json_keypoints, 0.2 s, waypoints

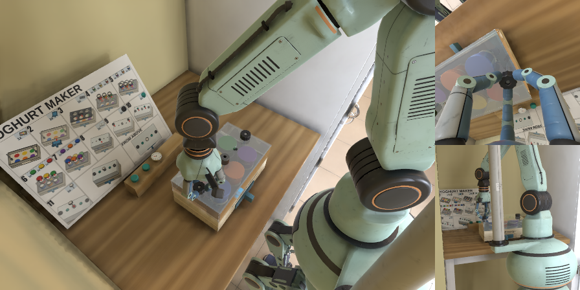R 292 187 966, 0 0 -100, 84 54 0, 23, tips 0 -18 146, 18 8 146, -17 11 146. Base. Camera 85 437 1527, 34 -53 -78, -81 -59 4
{"arm": {"points": [291.6, 187.3, 1085.7, 273.6, 175.7, 965.7, 309.7, 198.8, 965.7], "thumb": [0.0, -18.4, 145.8], "index": [17.8, 7.9, 146.4], "middle": [-17.3, 10.7, 146.2]}, "base": [0.0, 0.0, 0.000]}

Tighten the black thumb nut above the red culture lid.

{"arm": {"points": [293.1, 185.8, 1087.0, 280.3, 191.4, 967.0, 306.8, 180.9, 967.1], "thumb": [0.0, 4.4, 133.4], "index": [-14.2, -4.1, 126.3], "middle": [11.2, -6.8, 125.6]}, "base": [-0.4, -0.1, 0.000]}
